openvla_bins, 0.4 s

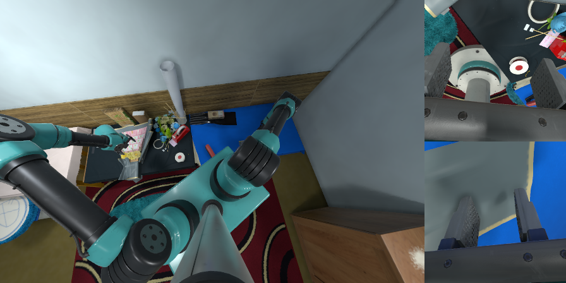R 304 45 1203, -8 -14 99, -14 -98 -15, 43. L -552 30 917, 0 36 93, 53 -79 30, 94. Camera 1165, 0 -36 -93

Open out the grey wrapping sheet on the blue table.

133 157 117 129 126 123 118 128 128 128 128 128 128 255
